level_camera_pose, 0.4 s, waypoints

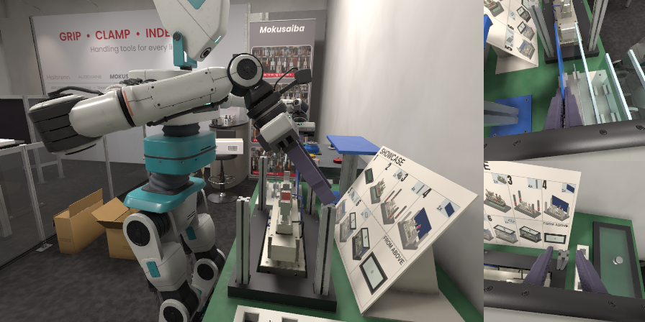R 156 175 455, 59 80 -11, -19 0 -98, 48. L 231 259 1028, -11 79 -60, -98 1 19, 4. Base. Camera 1223, 0 25 97, 100 0 0
R539544364559580489481500402048 L558565507489579440402501519004 B500500500

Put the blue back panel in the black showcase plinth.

R539544364560579489481500402048 L558525507488579440402500519000
